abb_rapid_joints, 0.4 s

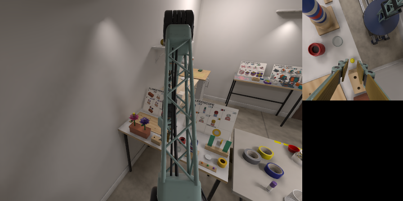R joints 65 46 127 2 7 -37, 288 -540 82, 0 0 -100, 48 88 0, 33. Torso joints 230. Base. Camera 26 133 884, 44 -74 -51, -86 -51 0
MoveAbsJ [64.6,45.5,127.2,1.5,7.4,-37.2], vmax, fine, tool0;
g_MoveTo 32.8;
Set_torso [230.1];
Set_base [0.0,0.0,0.0];

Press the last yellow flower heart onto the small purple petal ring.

MoveAbsJ [64.7,49.4,126.9,2.7,3.8,-38.4], vmax, fine, tool0;
Set_base [-0.2,0.0,0.0];
